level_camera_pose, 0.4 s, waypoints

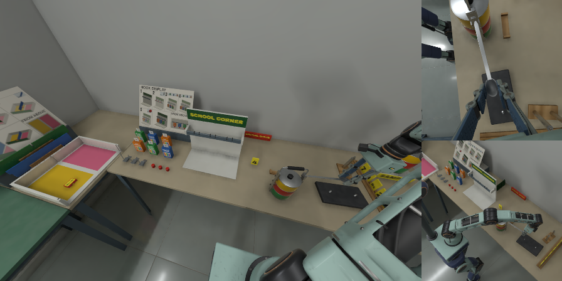R 623 568 348, -21 98 2, 11 0 99, 27. Base. Camera 740, 0 69 73, 100 0 0
R656642337479598502511500599027 B500500500

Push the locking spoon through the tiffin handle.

R654642337479598502511500599017
